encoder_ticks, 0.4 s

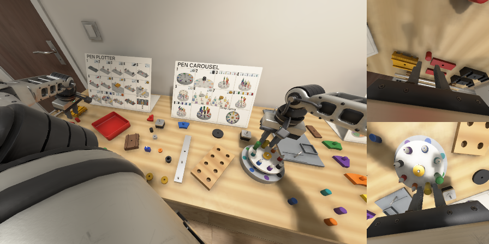R joints 91 6 -107 61 -81 76 -140, 528 -17 873, 0 0 -100, -24 97 0, 25. L joints 115 106 -130 51 -110 67 -102, 100 818 837, -22 34 -91, -84 -55 0, 31. Torso joints 392. Base. Head 40 45. Camera 102 52 1268, 54 45 -71, 64 -77 0
3089,2113,832,2745,1131,2914,457,25,3359,3250,570,2624,800,2810,889,31,392,0,0,2048,2503,2560

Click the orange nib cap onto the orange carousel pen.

3102,2116,838,2753,1137,2926,459,24,3359,3251,571,2624,800,2810,889,31,392,0,0,2048,2503,2560
